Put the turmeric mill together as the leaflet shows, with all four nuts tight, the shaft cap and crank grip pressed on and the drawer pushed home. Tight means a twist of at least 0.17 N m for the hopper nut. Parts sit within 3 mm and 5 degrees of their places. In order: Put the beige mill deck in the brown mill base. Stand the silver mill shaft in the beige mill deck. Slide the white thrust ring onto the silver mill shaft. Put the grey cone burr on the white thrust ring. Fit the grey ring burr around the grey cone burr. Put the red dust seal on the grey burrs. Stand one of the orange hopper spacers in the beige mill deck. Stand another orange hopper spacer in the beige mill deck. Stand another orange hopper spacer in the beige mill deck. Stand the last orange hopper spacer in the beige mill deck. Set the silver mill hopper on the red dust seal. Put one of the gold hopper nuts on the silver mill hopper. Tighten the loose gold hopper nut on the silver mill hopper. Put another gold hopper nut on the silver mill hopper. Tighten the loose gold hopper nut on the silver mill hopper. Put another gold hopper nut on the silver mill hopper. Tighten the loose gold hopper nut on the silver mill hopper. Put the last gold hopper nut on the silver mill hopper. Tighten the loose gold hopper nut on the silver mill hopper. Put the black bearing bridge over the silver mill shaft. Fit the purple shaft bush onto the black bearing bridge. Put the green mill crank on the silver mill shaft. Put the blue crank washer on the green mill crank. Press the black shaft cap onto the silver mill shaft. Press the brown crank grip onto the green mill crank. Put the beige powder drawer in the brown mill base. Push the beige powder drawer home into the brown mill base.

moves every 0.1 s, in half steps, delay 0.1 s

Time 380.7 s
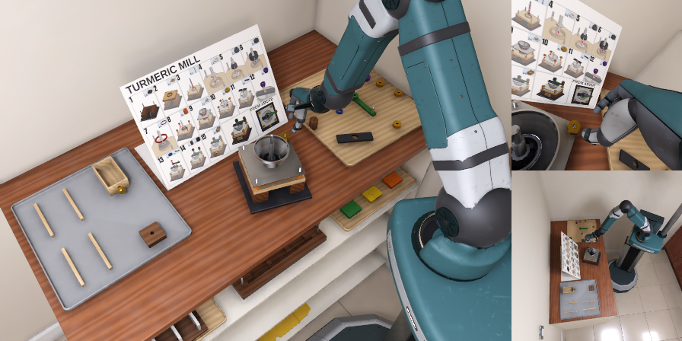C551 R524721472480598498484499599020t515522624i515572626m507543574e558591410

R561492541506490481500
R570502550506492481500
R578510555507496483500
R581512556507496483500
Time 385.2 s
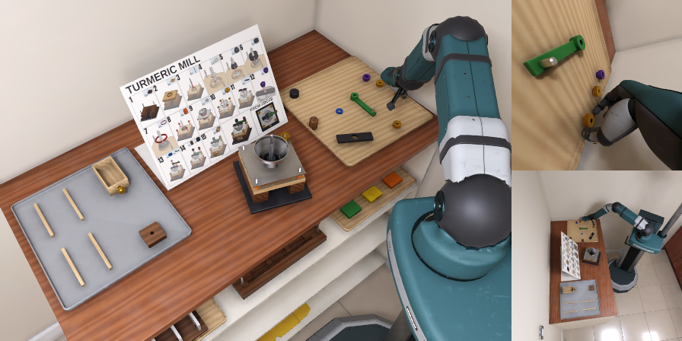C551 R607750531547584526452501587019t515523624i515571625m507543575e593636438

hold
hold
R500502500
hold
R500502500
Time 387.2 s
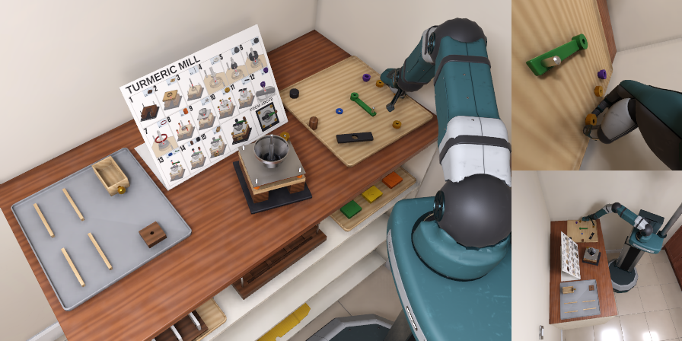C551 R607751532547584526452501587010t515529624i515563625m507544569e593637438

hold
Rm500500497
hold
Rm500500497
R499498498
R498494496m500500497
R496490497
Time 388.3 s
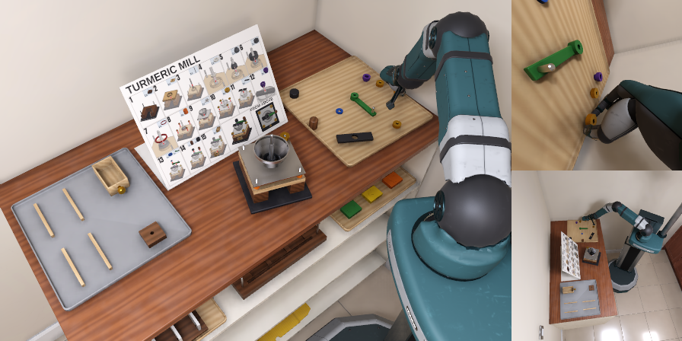C551 R606747530547584526451501587010t515529624i515563625m507544563e592632437

R487474491500498500500
R487478491500498500500
R490486494
hold
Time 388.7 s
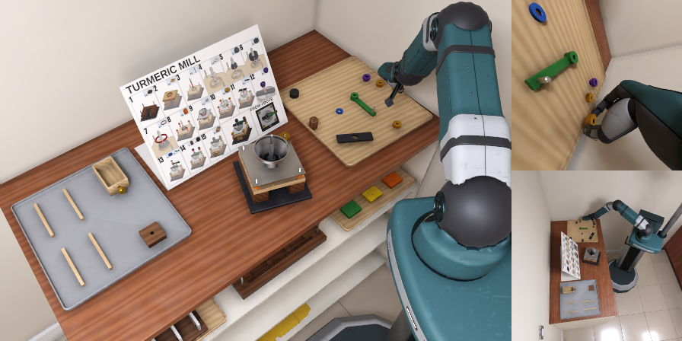C551 R603742528547584527450500586010t515529624i515563625m507545563e591627436

hold
R501500497
R497496495
R493488490500498500500
R486480480
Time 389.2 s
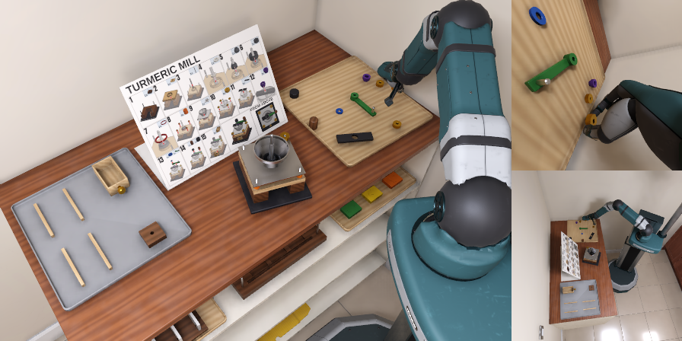C551 R602741528547584527449500586010t515529624i515563625m507545563e590625436

R480472472498498501500
R473464464498496501500
R467456456498496501500
R460452446498494501500
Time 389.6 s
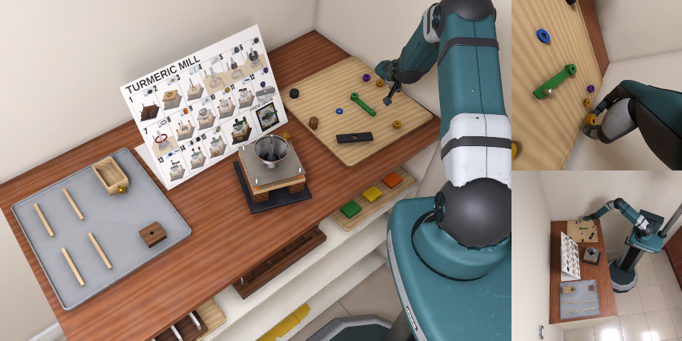C551 R598735521546585528447501585010t515529624i515563625m507545563e588615432

R455452435498492501500
R447462428497490499500
R442474424498490501500
R440482423498488501500
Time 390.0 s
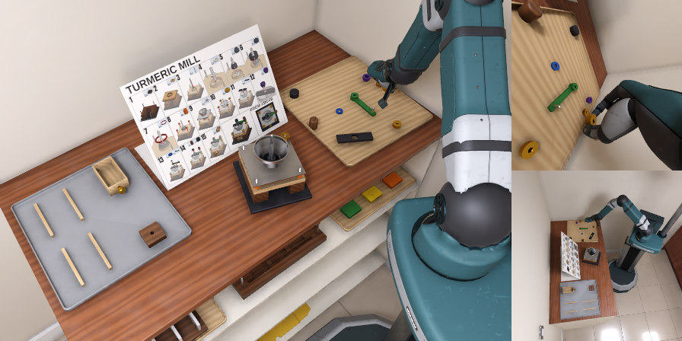C551 R587726507544585530442501582010t515529624i515563625m507545563e582602425

R439486421498488501500
R438486419498486501500
R438486419500486500500
R438486419500484500500
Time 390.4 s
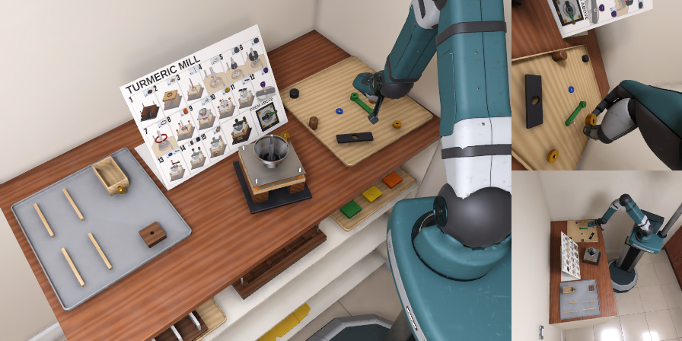C551 R574722490541585533435501576010t515529624i515563625m507545563e576593418

R438486419498484501500
R439486421498484501500
R439486421500482500500
R437486422500480500500
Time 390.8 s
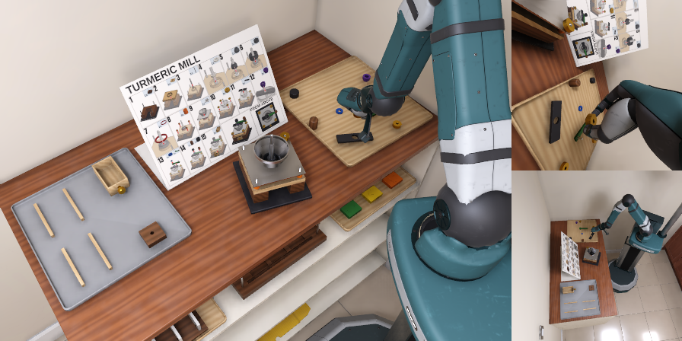C551 R561719474537585538426501568010t515529624i515563625m507545563e570587410

R437486422498480501500
R437486422498480501500t502509497i501492498
R435486423498478501500
R431490427500476500500
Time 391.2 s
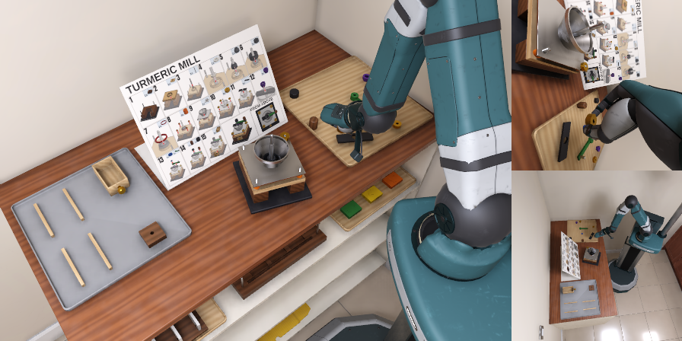C551 R548716457531585543417501556010t516529624i515563625m507545563e564582402

R422494432500474500500
R416498439498472501500
R413500442498472501500
R413502441498472501500
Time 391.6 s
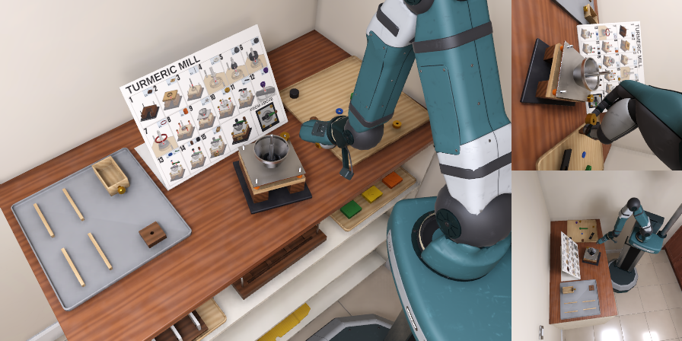C551 R532715444522585548408502539010t516529624i515564625m507545563e556581396

R413500441500470500500
R413502442500472500500
R414504449498474501500
R419512462498478501500
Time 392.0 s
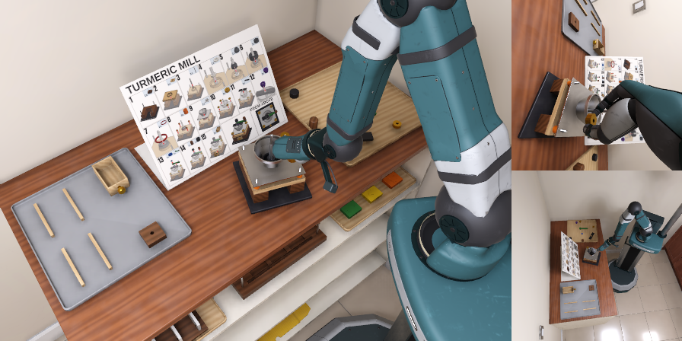C551 R515715432512585552402502520010t516529624i515564625m507545563e548581390

R425520479499484503500
R438528493499488503500
R453534499500492500500
R471534501
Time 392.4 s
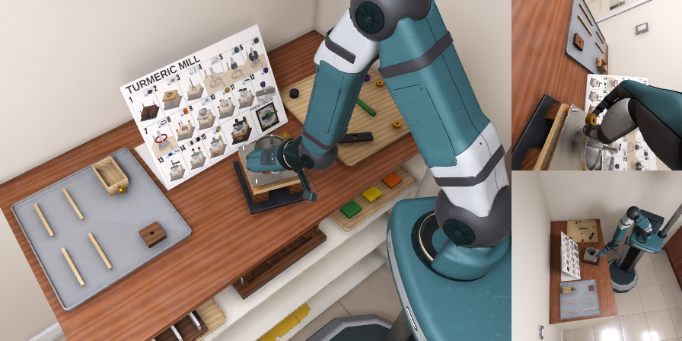C551 R501720429506585552400502509010t516529624i515564625m507545563e539587392

R485530501t500508499
R493522499
R499516498
hold
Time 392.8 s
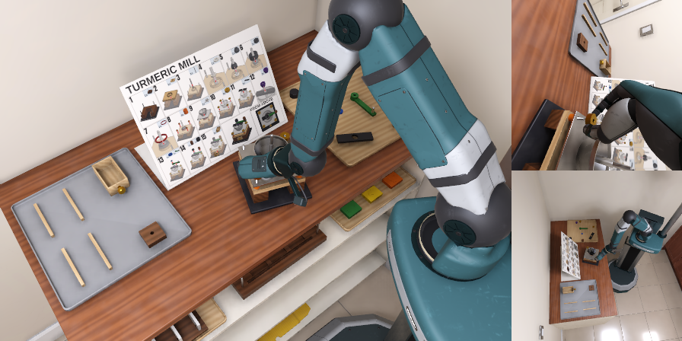C551 R498726429505585552400502508010t516529624i515563625m507545563e535592394

hold
R499500498500500500500
hold
R500500500
hold
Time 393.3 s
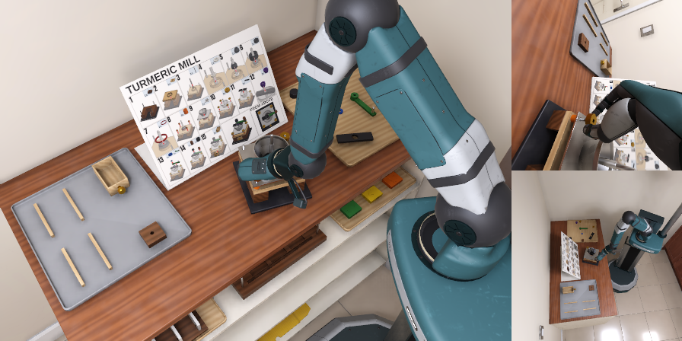C551 R498726429505585552400501508010t516529624i515563625m507545563e535592394

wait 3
R498502501502498499500
R498504501504496498500
hold
R498502501503498501500
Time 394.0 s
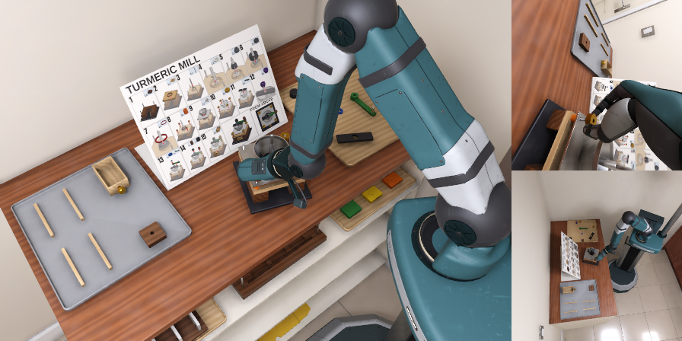C551 R498727429505584554400502506010t516529624i515563625m507545563e534593395

hold
hold
R500502500
hold
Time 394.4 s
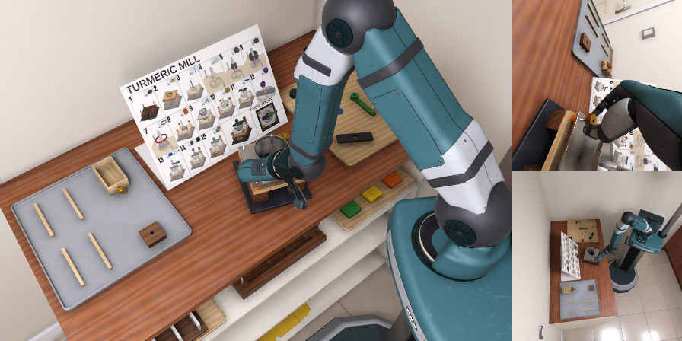C551 R498727430504584554400502505010t516529624i515563625m507545563e534593395

R500502500
R500502500
R500504500
hold
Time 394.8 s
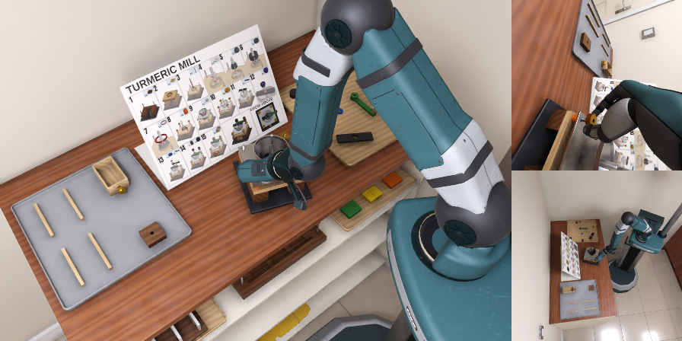C551 R498728430504584554400502505010t516529624i515563625m507545563e534594395

R503504501
Rt500509497
R500504500
hold
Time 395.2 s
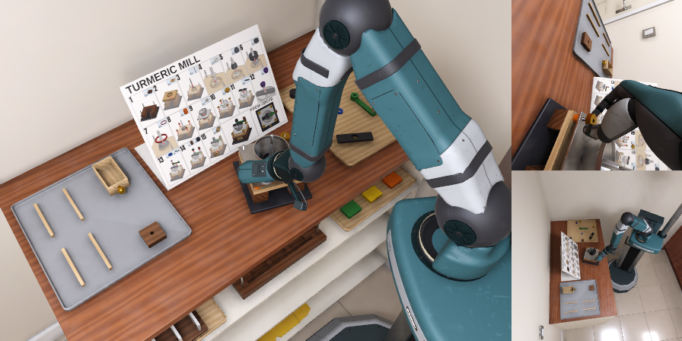C551 R498728430504584554400502505010t515529624i515563625m507545563e533594396

R500502500
R500502500
R500504500
R500504500
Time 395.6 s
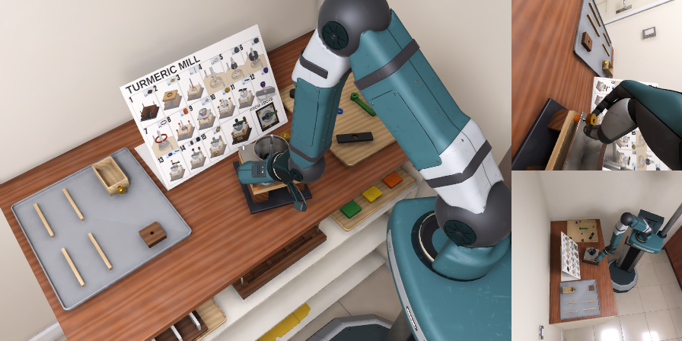C551 R498729430504584554400502505010t515529624i515564625m507545563e533595396

R500504500
hold
R500502500
R500502500
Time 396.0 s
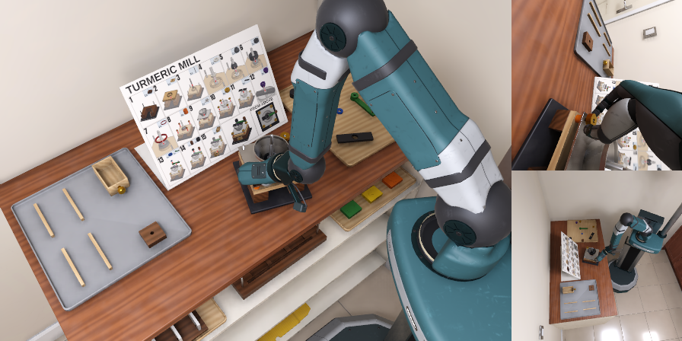C551 R498730430504584554400502505010t515529624i515564625m507545563e532596396

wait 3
R500502500
hold
R500502500
R500500500
hold
hold
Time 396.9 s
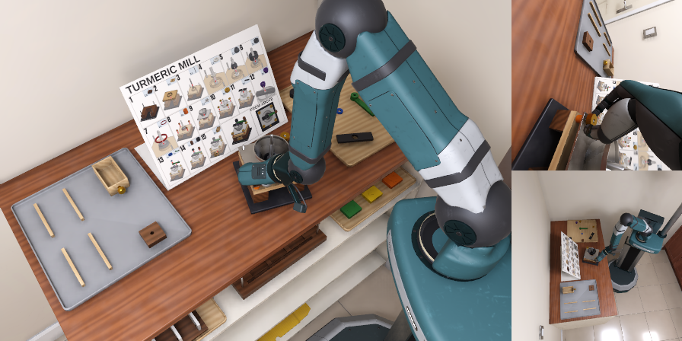C551 R498730430504584554400502505012t515528624i515565626m507545563e532596396

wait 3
Rt501505499i501495499
Rt500501500i500499500
Rt500498500i500502500
Rt500496500i500504500
Rt500493500i500508500m500500502
Rt500493500i500508500m500499506
Rt500496500i500505500
Rm499500506
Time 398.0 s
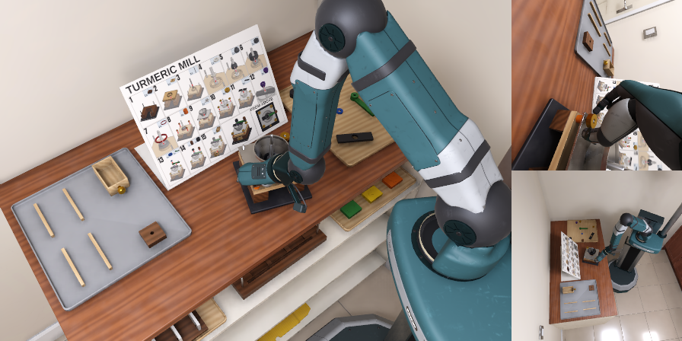C551 R498730430504584554400502505022t515521624i515573625m507544567e532596396

Rm499500506
hold
hold
R500500500499502503500m500500502
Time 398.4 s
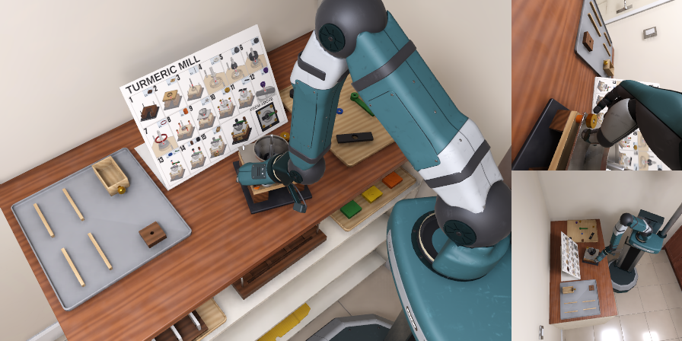C551 R498730430504584554400502505022t515521624i515573625m506543573e532596396

R501498502497504504500
R501498502495506503500
R501498502489508501500
R499500503487512500500
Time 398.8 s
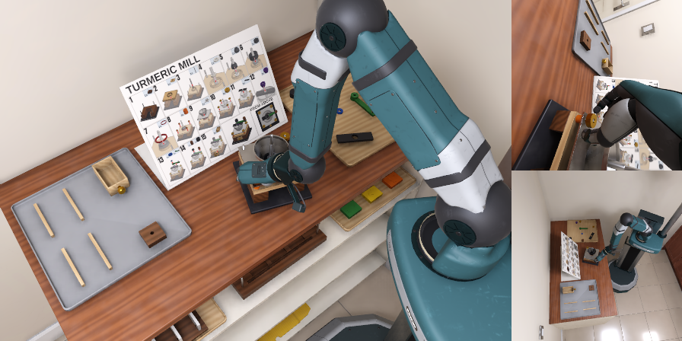C551 R498730430505586551400500510022t515521624i515573625m506543574e533595396

R499498503483516502500
R497498504482518504500
R499498503482520504500
R500500504480522505500
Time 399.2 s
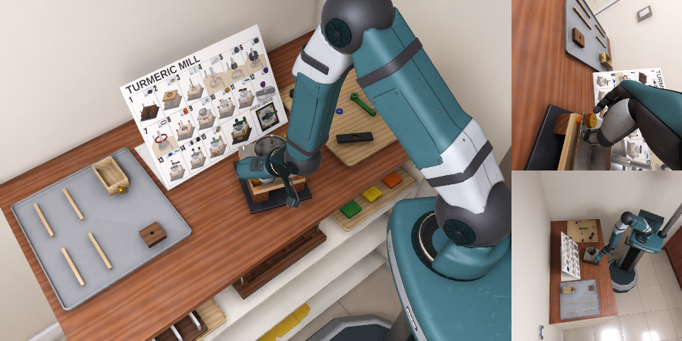C551 R498730430509592538403500523022t515521624i515573625m506543574e534594396

R500498504480522505500
R500498504480524505500
R500500504481524507500
R500500504484524508500
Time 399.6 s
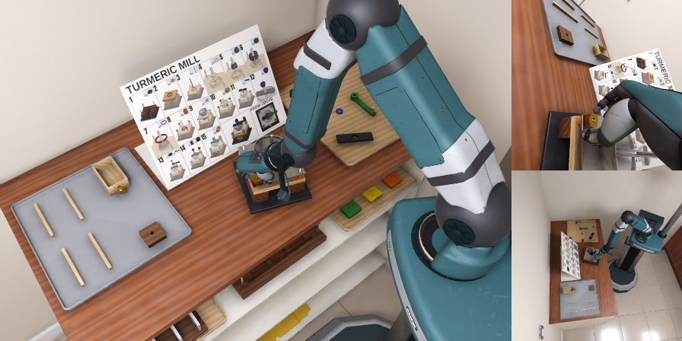C551 R498730430510597523408500539022t515521624i515573625m506543574e536593396

R502500504484524508500
R502498504484524508500
R502498504487522509500
R501500502488520508500
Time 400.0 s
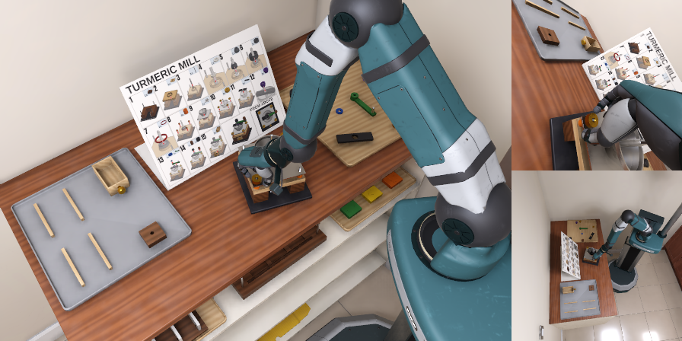C551 R498730431507599510416500555022t515521624i515573625m506543574e537592397

R501502502488520508500
R501500502490518507500
R503500501492514506500
R503500501494512505500
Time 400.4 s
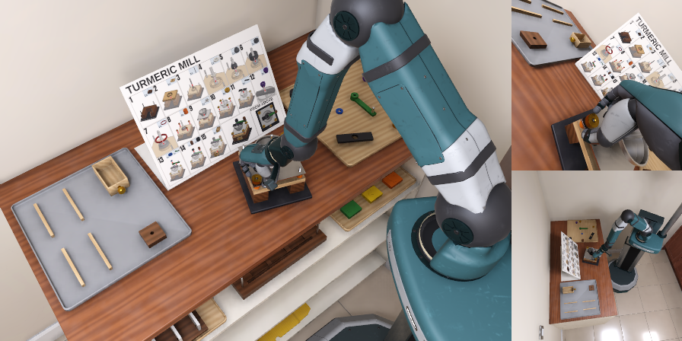C551 R498730431503600502424500565022t515521624i515573625m506543574e537592398

R503500501496508504500
R501500502497506504500
hold
R500500500
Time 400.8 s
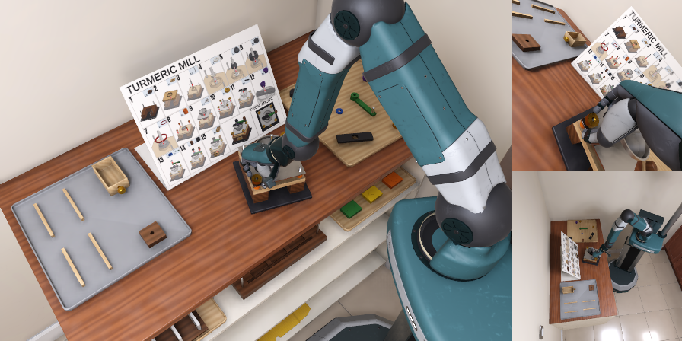C551 R498730431500600500428500569022t515521624i515573625m506543574e537593398

Rt500502500i500497500
Rt500503500i500496499
Rt500501500i500498500
Rt500502500i500497500
Rt500500501i500500501
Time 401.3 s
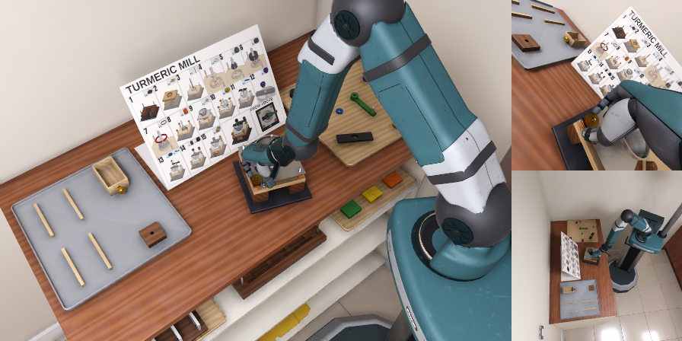C551 R498730431500600500428500569018t515523624i515570626m506543574e537592398

Rt500503500i500497500
Rt500499500i500501500
hold
Rt500499500
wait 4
Rt500505500i499495500
hold
Ri500494500
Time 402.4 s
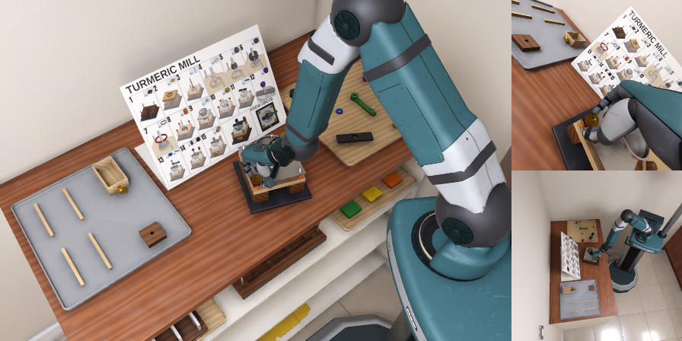C551 R498730431500600500427500569014t515527624i515568626m506543574e537592398

Rt500504500i501494500
Rt500504500i501494500
Rt501500500i500498499
Rt501505499i501493498m500500499
Rt501510497i502489496m500500497
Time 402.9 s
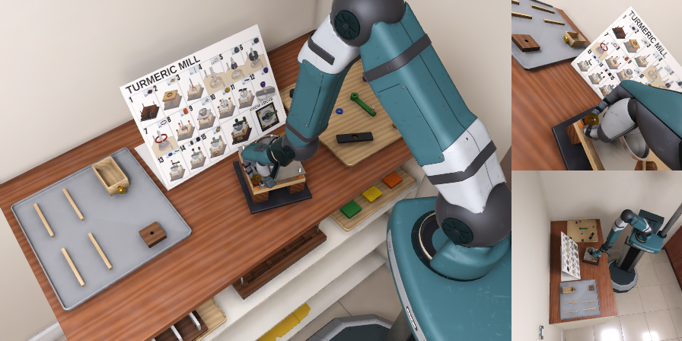C551 R498730431500600500428500569010t515529624i515564626m506544574e538592398

Rt501513496i502486496
Rm500500497
Rm500500497
Ri502486496m500500497
Rm500500497
Rm500500497
hold
Rm500500497
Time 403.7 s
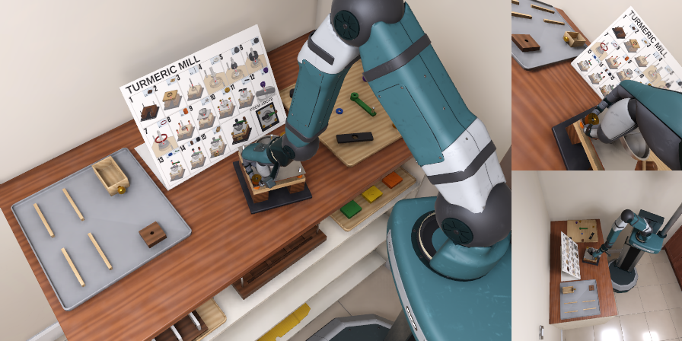C551 R498730431500600500428500569009t516530624i515563625m506544567e537593398

hold
Rt500512497m500500497
hold
hold
Rm500501499
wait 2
Rt501509497i502491497m500499501
Rt500497500i500503500m500499502
Rt499495500i501505500m500499503
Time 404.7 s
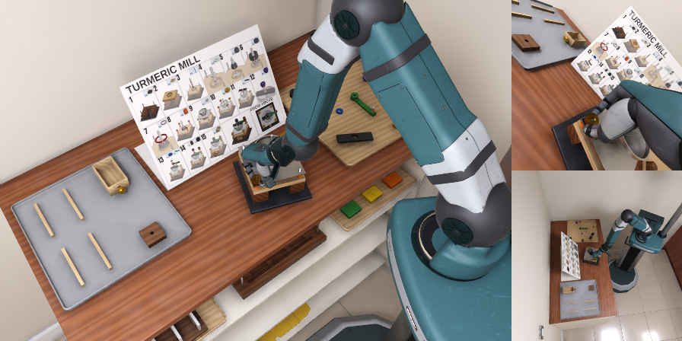C551 R498730431500600500428500569009t515529624i516563625m506544564e537593398

Rt494496500i505503500m500500503
Rt489500500i511499500m500500503
Rt485505500i513495500
Rt489508500i511493500m500500502
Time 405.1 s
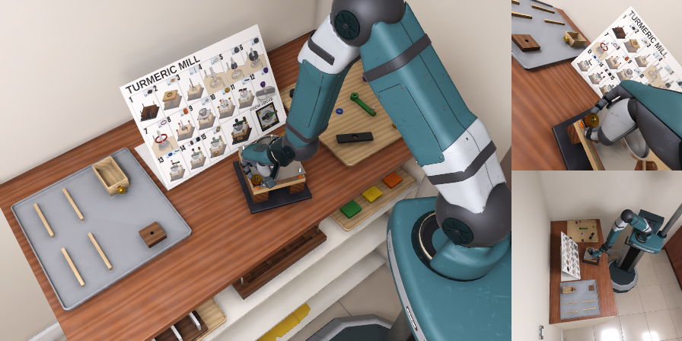C551 R498730431500600500427500569014t508526624i523566626m506544567e537592398

Rt496510500i503491499
Rt506512499i496488497
Rt511514498i493486496m500500501
Rt513509499i494489497
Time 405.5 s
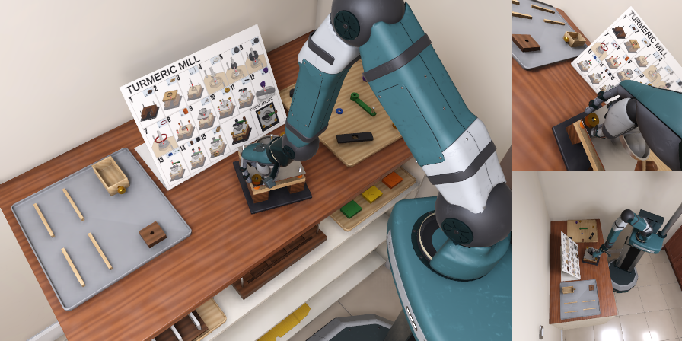C551 R498730431500600500427500569000t502535624i529558625m506544569e537593398

Rt512508499i494490497m500500501
Rt512508498i493490496
Rt512509497m500500501
Rt512511497i493489495
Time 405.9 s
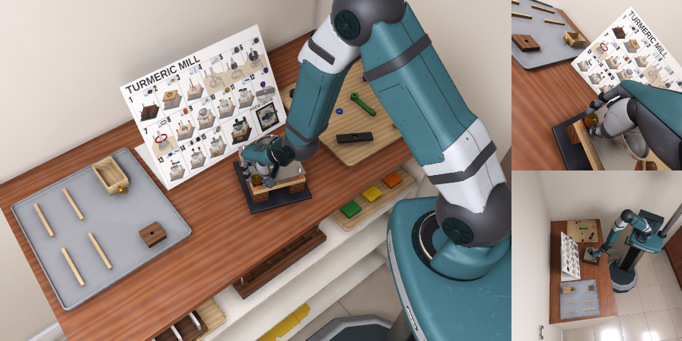C551 R498730431500600500427500569004t505533625i526559626m506544570e537592398

Rt512512496
Rt512513496i494488495
hold
Rt509515495
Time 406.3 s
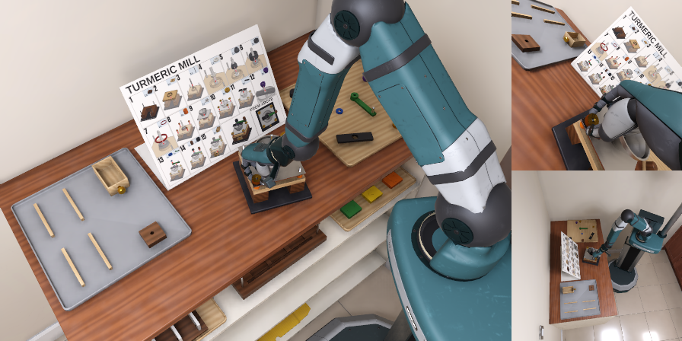C551 R498730431500600500427500569008t512530625i518563626m506544570e537593398

Rt503499500i498501500
Rt502496500i499503500
Rt501495500i499504500
Rt497497499i502503499
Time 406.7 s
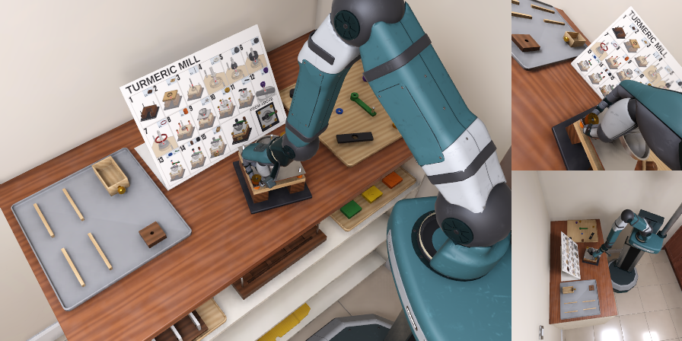C551 R498730431500600500427500569012t516528625i515565626m506544570e537593398

Rt490500499i508500499
Rt485504500i513496500
Rt486507500i514493500
Rt493508500i508492500
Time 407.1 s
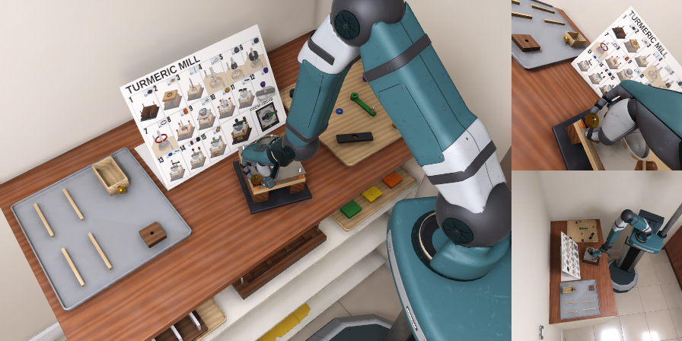C551 R498730431500600500427500569012t505527624i525565626m506544570e537592398

Rt502511499i500490498
Rt509514499i493487497
Rt510513498i492486496
Rt512508499i494490497
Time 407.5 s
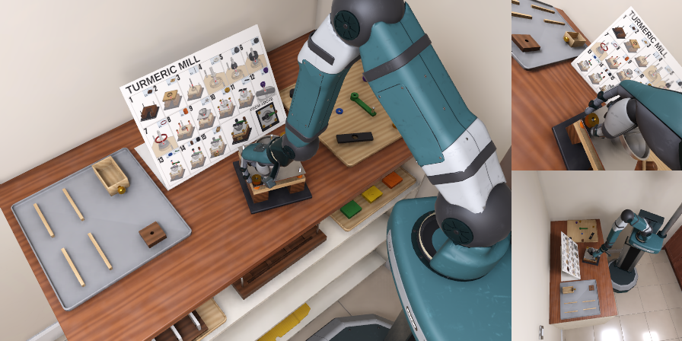C551 R498730431500600500428500569001t503535624i528558625m506544570e537592398

Ri495490496
Rt512509498i494490496
Rt512510497i493490495
Rt513511496
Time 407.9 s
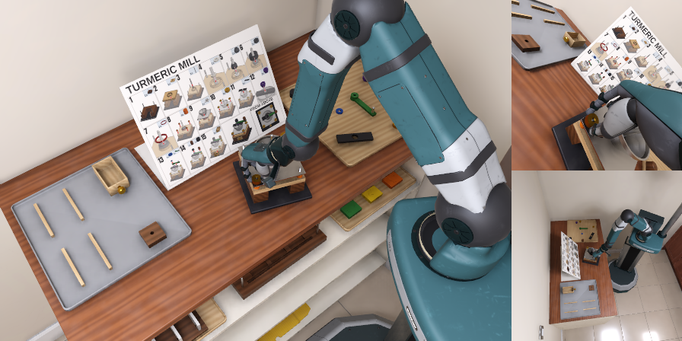C551 R498730431500600500427500569004t505533625i525560626m506544570e537592398

Ri495488495
Rt512514495i496487495
hold
Rt509515495
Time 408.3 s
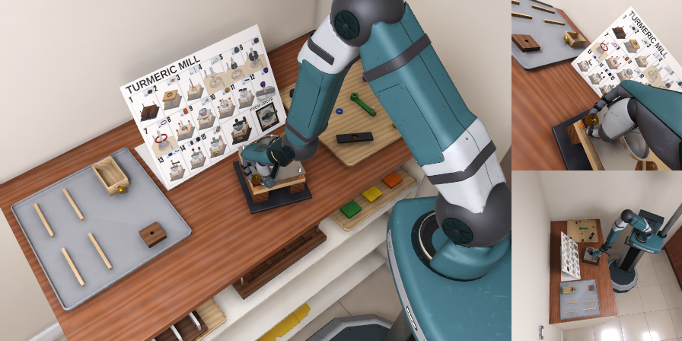C551 R498730431500600500427500569008t512530625i518563626m506544570e537593398

Rt503498500i497502500
Rt502495500i498504500
Rt499495500i499504500
Rt493498500i505502500
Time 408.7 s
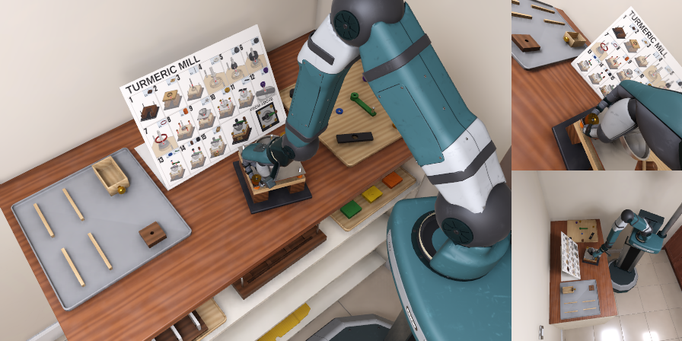C551 R498730431500600500427500569013t516527624i515566626m506544570e537593398

Rt487502500i512498500
Rt485506500i515494500
Rt489508499i511492499
Rt498510499i502491498
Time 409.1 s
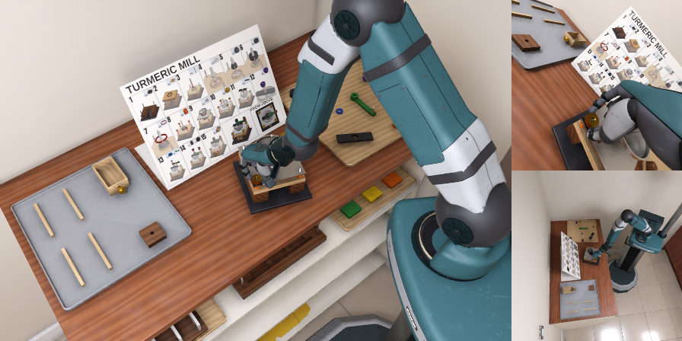C551 R498730431500600500427500569010t503528625i528564626m506544570e537592398

Rt507513499i495488497
Rt511514498i492486496
Rt512509499i494489497
Rt512508499
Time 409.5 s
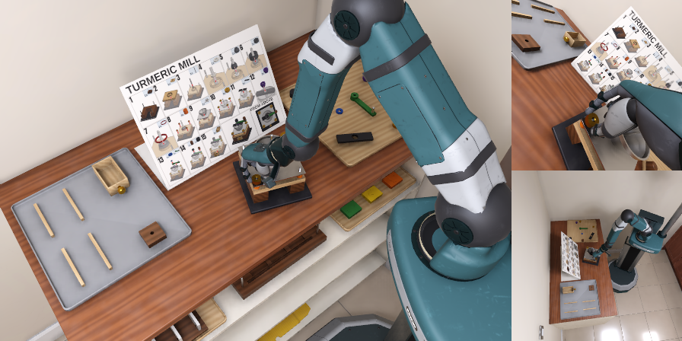C551 R498730431500600500427500569000t502535624i528558625m506544570e537592398

Rt512508498i494490496
Rt512509497
Rt512510496i493489495
Rt512512496i494488495
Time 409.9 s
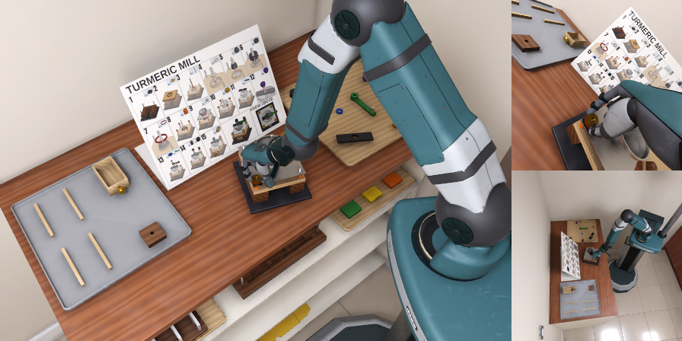C551 R498730431500600500427500569005t507532624i524560626m506544570e537592398

Rt511513496i494488495
Rt510514495
Rt508515495
Rt503499500i499501500
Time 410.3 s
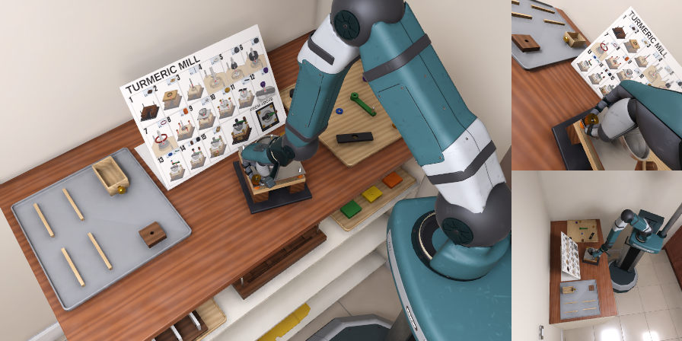C551 R498730431500600500427500569008t515530624i516563626m506544570e537593398

Rt501495500i499504500
R500500500t500495500i499504500
Rt496496500i503503500
Rt489500500i509500500
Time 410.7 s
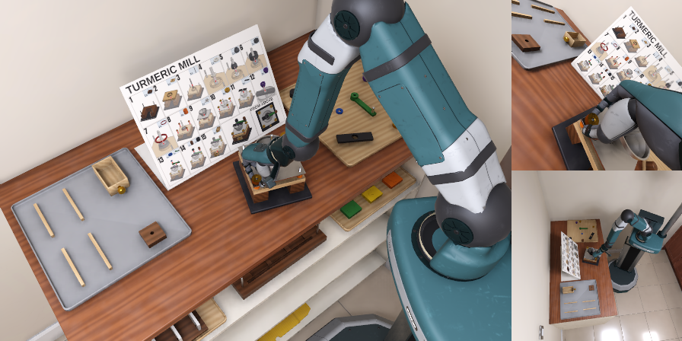C551 R498730431500600500427500569014t516526624i515567626m506544570e537593398

Rt484505500i514495500
Rt486508500i514493500
Rt494509499i506491499
Rt504512499i498489498
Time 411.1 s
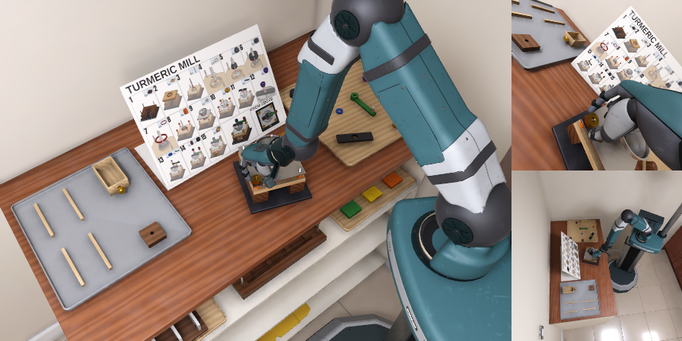C551 R498730431500600500427500569008t500530625i530562626m506544570e537593398

Rt511514498i493486496
Rt512509499i493489496
Rt512508499
Ri494490496
